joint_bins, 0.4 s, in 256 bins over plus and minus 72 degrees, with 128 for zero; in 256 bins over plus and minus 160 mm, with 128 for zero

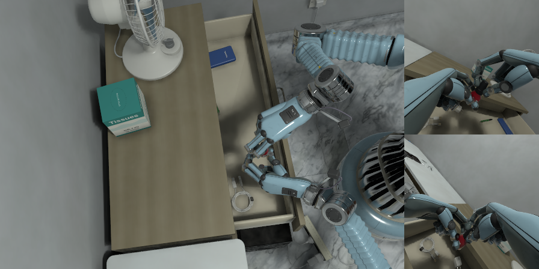R joints 84 49 -28 126 45 -96 48, 607 -19 290, 18 1 -98, 91 38 17, 13, tips 13 74 127, 26 102 128, 6 105 128, -9 64 57, -22 62 51. L joints 54 56 -27 128 -144 42 -70, 610 -13 244, -2 -95 -33, -100 3 -1, 23, tips 16 -70 127, 26 -109 128, 6 -110 127, -9 -63 59, -22 -62 52. Torso joints 156. Camera 706 300 1269, 6 -36 -93, -99 12 -11

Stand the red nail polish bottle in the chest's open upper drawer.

132 125 123 129 121 118 137 1 128 128 128 128 128 128 128 128 128 128 128 128 128 128 128 127 124 129 132 119 138 133 19 128 128 128 128 128 128 128 128 128 127 127 127 128 128 128 128
